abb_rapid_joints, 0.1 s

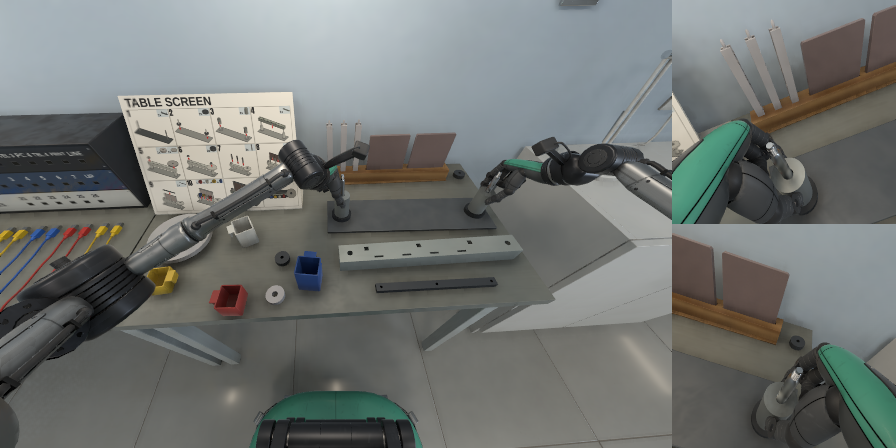R joints 53 66 -40 81 83 -50 15, 616 -398 79, 3 34 -94, 100 -9 1, 20, tips 15 22 124, 16 69 125, 6 45 63, -10 43 56, -22 42 51. L joints 65 24 -60 95 31 -71 71, 604 -13 79, 4 -34 -94, -100 -9 -1, 20, tips 15 -22 124, 16 -69 125, 6 -45 63, -10 -43 56, -22 -42 51. Torso joints 180. Base. Head 0 38. Camera 174 0 480, 64 0 -76, 0 -100 0
T_ROB_R: MoveAbsJ [52.7,66.1,-40.1,81.2,82.6,-50.0,14.5], vmax, fine, tool0;
T_ROB_R: g_MoveTo 20.0;
T_ROB_R: Set_thumb [15.1,21.8,124.1];
T_ROB_R: Set_index [15.6,68.6,125.1];
T_ROB_R: Set_middle [6.4,45.0,62.8];
T_ROB_R: Set_ring [-10.4,43.3,55.6];
T_ROB_R: Set_little [-22.0,41.8,50.5];
T_ROB_L: MoveAbsJ [64.5,24.2,-59.8,95.1,30.5,-70.6,71.0], vmax, fine, tool0;
T_ROB_L: g_MoveTo 19.7;
T_ROB_L: Set_thumb [15.4,-22.1,124.4];
T_ROB_L: Set_index [15.6,-68.9,125.3];
T_ROB_L: Set_middle [6.3,-44.7,63.1];
T_ROB_L: Set_ring [-9.9,-43.3,55.6];
T_ROB_L: Set_little [-21.8,-41.9,50.8];
Set_torso [180.4];
Set_base [0.0,0.0,0.0];
Set_head [-0.1,38.0];

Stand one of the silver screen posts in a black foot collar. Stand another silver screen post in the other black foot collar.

T_ROB_R: MoveAbsJ [52.5,66.0,-40.1,81.1,82.6,-49.8,14.4], vmax, fine, tool0;
T_ROB_R: g_MoveTo 5.1;
T_ROB_R: Set_thumb [16.0,33.2,121.5];
T_ROB_R: Set_index [16.7,56.3,122.2];
T_ROB_R: Set_middle [6.4,45.0,62.7];
T_ROB_R: Set_ring [-10.6,43.6,55.4];
T_ROB_R: Set_little [-21.5,41.8,50.5];
T_ROB_L: MoveAbsJ [64.4,24.2,-59.9,95.0,30.4,-70.5,71.0], vmax, fine, tool0;
T_ROB_L: g_MoveTo 4.5;
T_ROB_L: Set_thumb [16.2,-33.8,122.2];
T_ROB_L: Set_index [16.6,-56.4,122.5];
T_ROB_L: Set_ring [-10.0,-43.6,55.4];
T_ROB_L: Set_little [-21.4,-41.9,50.8];
